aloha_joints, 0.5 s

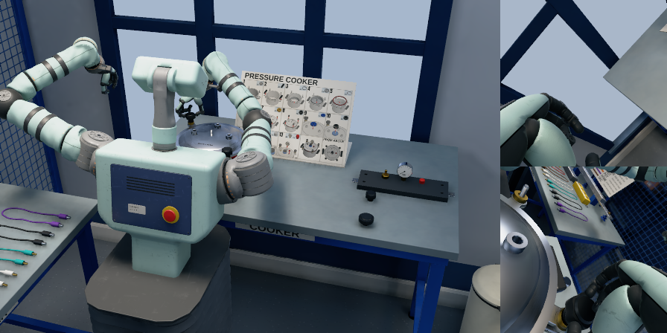R joints 99 11 -36 52 140 -123 -17, 507 107 1032, -1 0 -100, -55 83 1, 21, tips 14 16 91, 14 62 92, 5 37 62. L joints 89 110 -51 115 123 -88 60, 464 378 1116, 0 0 -100, -100 0 0, 18, tips 14 -18 91, 14 -60 92, 5 -37 63. Torso joints 181. Base. Camera -1154 -606 1924, 82 25 -52, 28 -96 -1
[1.562, 1.928, -0.894, 2.011, 2.154, -1.534, 1.039, 0.22, 0.014, -0.018, 0.091, 0.014, -0.060, 0.092, 0.005, -0.037, 0.063, 1.735, 0.191, -0.634, 0.915, 2.439, -2.148, -0.292, 0.26, 0.014, 0.016, 0.091, 0.014, 0.062, 0.092, 0.005, 0.037, 0.062, 0.181, 0.000, 0.000, 0.000]

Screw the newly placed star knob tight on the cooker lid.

[1.562, 1.928, -0.894, 2.011, 2.155, -1.533, 1.038, 0.22, 0.013, -0.018, 0.091, 0.014, -0.060, 0.092, 0.005, -0.036, 0.062, 1.835, 0.106, -0.639, 0.662, 2.621, -2.378, -0.461, 0.06, 0.014, 0.023, 0.089, 0.015, 0.054, 0.090, 0.005, 0.037, 0.059, 0.181, 0.000, 0.000, 0.000]
